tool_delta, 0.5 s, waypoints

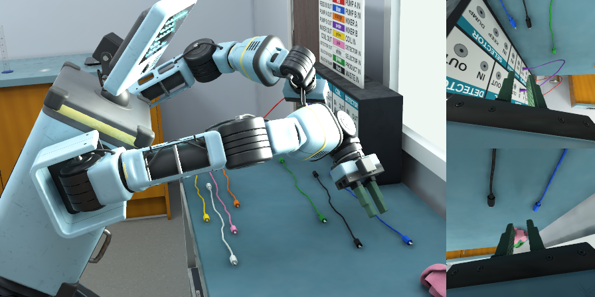R 307 604 1315, 35 76 -55, 84 1 55, 24. L 218 475 1704, 25 76 60, -91 -2 40, 24. Base. Camera 1540, -2 32 95, 100 6 0

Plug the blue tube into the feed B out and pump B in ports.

R483535517501500501500 L569458606501500500500 B500500500
